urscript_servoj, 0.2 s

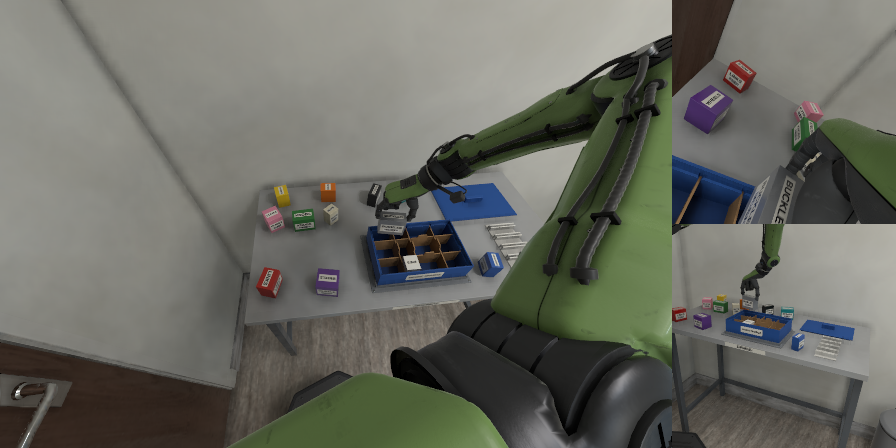R joints -48 119 97 29 73, 444 -365 163, 0 0 -100, 53 85 0, 47, tips 14 5 124, 15 89 125, 6 44 67, -10 41 59. Torso joints 762. Base. Head -25 52. Camera 118 -32 690, 56 -26 -79, -42 -91 0
servoj([-0.8460, 2.0815, 1.6921, 0.5084, 1.2706])
rq_move(131)
set_thumb([0.014, 0.005, 0.124])
set_index([0.015, 0.089, 0.125])
set_middle([0.006, 0.044, 0.067])
set_ring([-0.010, 0.041, 0.059])
set_torso([0.762])
set_base([0.000, 0.000, 0.0000])
set_head([-0.4376, 0.9090])

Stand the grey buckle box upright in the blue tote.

servoj([-0.9028, 2.0471, 1.4943, 0.7396, 1.1156])
rq_move(170)
set_thumb([0.015, 0.011, 0.124])
set_index([0.015, 0.083, 0.126])
set_middle([0.006, 0.044, 0.066])
set_ring([-0.010, 0.041, 0.060])
set_base([0.000, 0.000, -0.0005])
